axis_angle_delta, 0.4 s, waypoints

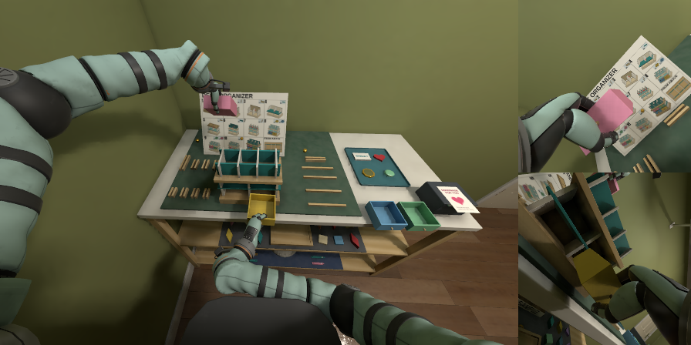R 401 5 854, 57 -39 -72, 69 -25 68, 5, tips 14 29 104, 17 49 104, 3 44 103. L 687 170 1123, 9 1 -100, -100 0 -9, 10, tips 13 -27 104, 18 -49 104, 3 -50 103. Base. Camera 119 4 1414, 68 3 -73, 4 -100 0

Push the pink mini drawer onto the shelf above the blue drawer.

right position: 1.1 -0.2 -0.2; rotation: -0.82 0.35 0.44 1.5; gripper: 0.0; thumb: 0.1 1.2 -0.4; index: 0.0 -0.2 -0.1; middle: 0.0 -0.3 -0.1
left position: 0.0 0.0 0.0; gripper: 0.0; thumb: 0.0 -0.9 -0.3; index: 0.0 0.3 -0.1; middle: 0.0 0.3 -0.1
base: 0.0 0.0 0.0
